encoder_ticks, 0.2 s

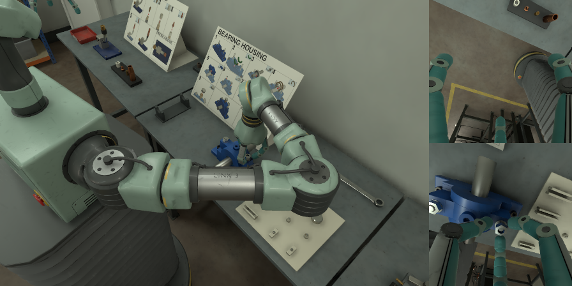R joints 93 60 -93 120 -123 109 -43, 417 -293 98, 0 0 -100, -38 -93 0, 27, tips 0 -22 146, 18 11 146, -19 10 146. L joints 154 71 -131 81 -135 149 -104, 379 555 324, 0 0 -100, 65 -76 0, 142, tips 0 82 147, 71 -41 147, -71 -41 147. Torso joints 359. Base. Camera -93 -565 792, 52 41 -75, 62 -78 0
3111,2732,993,3412,645,3284,1558,27,0,-22,146,18,11,146,-19,10,146,3802,2851,554,2972,508,3739,868,142,0,82,147,71,-41,147,-71,-41,147,359,0,0,2048

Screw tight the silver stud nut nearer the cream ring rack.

3152,2731,939,3412,670,3249,1165,27,0,-21,146,18,10,146,-19,9,146,3802,2851,554,2972,508,3739,868,142,0,82,147,71,-41,147,-71,-41,147,359,0,0,2048
